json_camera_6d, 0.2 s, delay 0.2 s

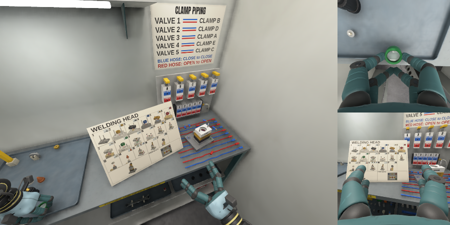R 112 238 452, -51 -59 63, 86 -32 40, 112, tips 19 -66 131, 19 66 131, -19 66 131, -19 -66 131. L -492 382 452, -1 78 63, 94 -22 28, 29, tips 19 22 130, 19 -23 131, -19 -5 130, -19 5 130. Base. Camera 1479, 0 -78 -62
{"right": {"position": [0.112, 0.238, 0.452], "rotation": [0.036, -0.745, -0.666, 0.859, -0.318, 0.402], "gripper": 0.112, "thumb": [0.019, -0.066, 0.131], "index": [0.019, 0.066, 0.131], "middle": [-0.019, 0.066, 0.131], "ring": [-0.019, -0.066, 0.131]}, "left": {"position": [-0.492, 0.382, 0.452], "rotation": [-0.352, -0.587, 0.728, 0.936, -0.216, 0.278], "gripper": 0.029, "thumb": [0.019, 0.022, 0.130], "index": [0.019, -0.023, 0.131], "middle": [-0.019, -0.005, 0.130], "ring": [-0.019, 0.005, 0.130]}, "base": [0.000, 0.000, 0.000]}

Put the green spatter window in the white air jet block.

{"right": {"position": [0.113, 0.238, 0.452], "rotation": [0.035, -0.745, -0.666, 0.859, -0.318, 0.401], "gripper": 0.112, "thumb": [0.019, -0.066, 0.131], "index": [0.019, 0.066, 0.131], "middle": [-0.019, 0.066, 0.131], "ring": [-0.019, -0.066, 0.131]}, "left": {"position": [-0.456, 0.318, 0.424], "rotation": [-0.452, -0.561, 0.694, 0.892, -0.282, 0.353], "gripper": 0.014, "thumb": [0.019, 0.008, 0.126], "index": [0.019, 0.001, 0.122], "middle": [-0.019, 0.013, 0.119], "ring": [-0.019, -0.013, 0.119]}, "base": [0.000, 0.000, 0.000]}
